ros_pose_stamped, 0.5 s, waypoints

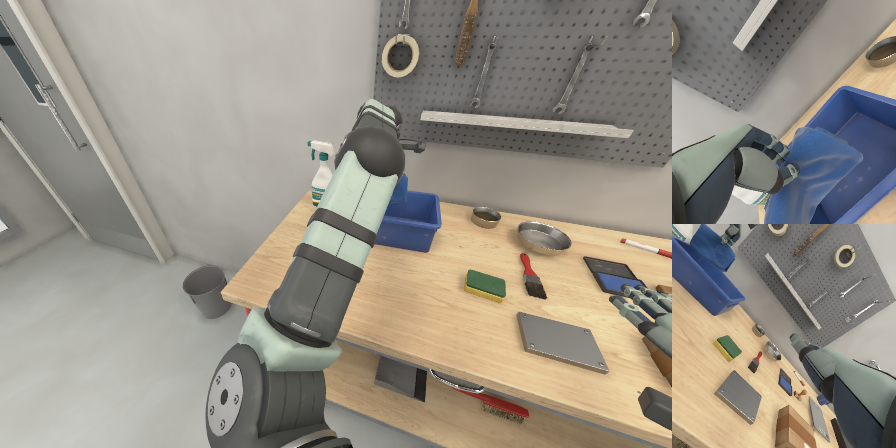R 521 62 243, 27 21 -94, 73 60 34, 25, tips 46 87 63, 23 121 81, 4 128 86, -15 123 80. L 527 639 243, 1 1 -100, -63 -78 -1, 2, tips 15 -35 102, 18 -50 105, 3 -50 104, -10 -47 102. Camera 93 81 584, 35 72 -60, 90 -43 0
right_pose: {position: {x: 0.5207, y: 0.0623, z: 0.2428}, orientation: {x: 0.420, y: 0.891, z: 0.155, w: 0.077}}
right_gripper: {position: 0.0249}
right_thumb: {thumb_x: 0.0460, thumb_y: 0.0871, thumb_z: 0.0629}
right_index: {index_x: 0.0226, index_y: 0.1208, index_z: 0.0814}
right_middle: {middle_x: 0.0036, middle_y: 0.1283, middle_z: 0.0862}
right_ring: {ring_x: -0.0153, ring_y: 0.1232, ring_z: 0.0805}
left_pose: {position: {x: 0.5267, y: 0.6391, z: 0.2434}, orientation: {x: -0.943, y: 0.334, z: -0.004, w: 0.006}}
left_gripper: {position: 0.0023}
left_thumb: {thumb_x: 0.0145, thumb_y: -0.0351, thumb_z: 0.1024}
left_index: {index_x: 0.0177, index_y: -0.0502, index_z: 0.1046}
left_middle: {middle_x: 0.0031, middle_y: -0.0499, middle_z: 0.1041}
left_ring: {ring_x: -0.0100, ring_y: -0.0467, ring_z: 0.1020}

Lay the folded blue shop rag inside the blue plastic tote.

right_pose: {position: {x: 0.5209, y: 0.0627, z: 0.2427}, orientation: {x: 0.420, y: 0.891, z: 0.155, w: 0.077}}
right_gripper: {position: 0.0247}
right_thumb: {thumb_x: 0.0467, thumb_y: 0.0874, thumb_z: 0.0621}
right_index: {index_x: 0.0225, index_y: 0.1210, index_z: 0.0816}
right_middle: {middle_x: 0.0035, middle_y: 0.1276, middle_z: 0.0869}
right_ring: {ring_x: -0.0154, ring_y: 0.1226, ring_z: 0.0812}
left_pose: {position: {x: 0.5356, y: 0.6502, z: 0.1861}, orientation: {x: -0.943, y: 0.334, z: -0.004, w: 0.005}}
left_gripper: {position: 0.0000}
left_thumb: {thumb_x: 0.0138, thumb_y: -0.0425, thumb_z: 0.0996}
left_index: {index_x: 0.0173, index_y: -0.0435, index_z: 0.1024}
left_middle: {middle_x: 0.0032, middle_y: -0.0477, middle_z: 0.1032}
left_ring: {ring_x: -0.0100, ring_y: -0.0472, ring_z: 0.1019}
